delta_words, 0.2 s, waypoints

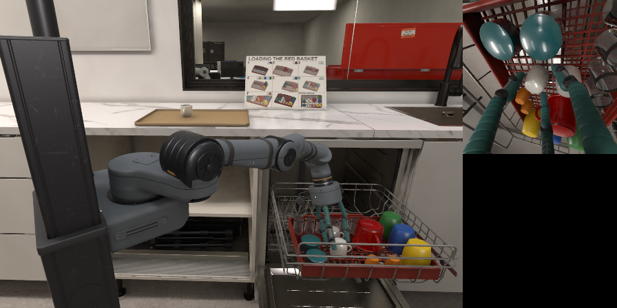R 356 593 799, 22 93 -29, -52 36 77, 69. Base. Camera 958, 0 33 94, 100 0 0

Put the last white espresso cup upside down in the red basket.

R left 4 up 21 away 1 tipaway 0 B500500500
